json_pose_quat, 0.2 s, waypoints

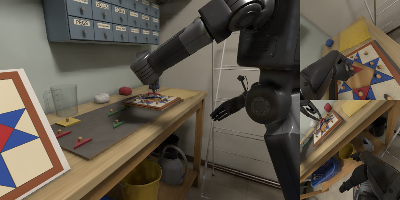R 255 -8 -9, -21 87 -45, 91 -1 -42, 96, tips 15 -12 123, 21 106 124, 4 106 125, -13 107 122, -28 104 102. L 560 217 81, -1 0 -100, -68 74 1, 0, tips 15 -37 125, 16 -59 125, 7 -44 69, -10 -41 61, -21 -40 55. Base. Camera -390 665 305, 88 -39 -26, -41 -91 -1
{"right": {"position": [0.255, -0.008, -0.009], "rotation": [0.479, -0.675, -0.518, -0.215], "gripper": 0.096, "thumb": [0.015, -0.012, 0.123], "index": [0.021, 0.106, 0.124], "middle": [0.004, 0.106, 0.125], "ring": [-0.013, 0.107, 0.122], "little": [-0.028, 0.104, 0.102]}, "left": {"position": [0.560, 0.217, 0.081], "rotation": [0.003, 0.363, -0.932, -0.001], "gripper": 0.000, "thumb": [0.015, -0.037, 0.125], "index": [0.016, -0.059, 0.125], "middle": [0.007, -0.044, 0.069], "ring": [-0.010, -0.041, 0.061], "little": [-0.021, -0.040, 0.055]}, "base": [0.000, 0.000, 0.000]}

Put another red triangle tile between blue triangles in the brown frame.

{"right": {"position": [0.255, -0.009, -0.009]}, "left": {"position": [0.580, 0.198, 0.069], "rotation": [-0.002, 0.301, -0.954, 0.000], "thumb": [0.016, -0.042, 0.123], "index": [0.017, -0.054, 0.124], "ring": [-0.010, -0.040, 0.061], "little": [-0.021, -0.040, 0.056]}}
